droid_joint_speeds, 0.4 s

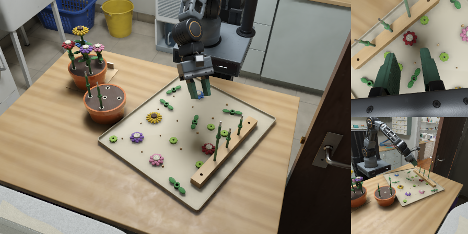R joints -8 21 100 44 31 114, 603 140 191, 50 43 -76, 66 -75 0, 32. Torso joints 509. Base. Camera 1383 331 898, -66 -23 -71, -34 94 2

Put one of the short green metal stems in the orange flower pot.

[-0.40, 0.20, -0.23, -0.17, 0.11, 0.08, 0.66, 0.000, 0.000, 0.000, 0.000]
